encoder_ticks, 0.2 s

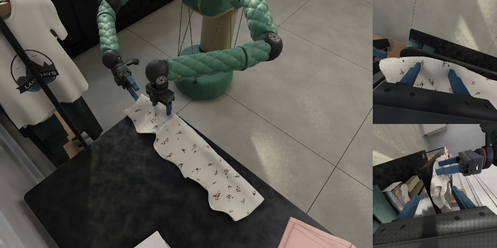R joints 72 8 -75 70 119 -28 38, 922 326 848, 17 96 -23, 4 23 97, 80. L joints 83 52 -76 79 84 -97 30, 902 466 850, 0 0 -100, -8 100 0, 69. Torso joints 489. Camera 1302 956 1680, -41 -36 -84, -68 74 2
2863,2140,1196,2842,3397,1732,2478,80,2995,2640,1185,2947,3002,940,2394,69,489

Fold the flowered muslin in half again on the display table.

2863,2140,1196,2842,3397,1732,2479,80,2993,2639,1184,2947,3000,942,2394,69,489
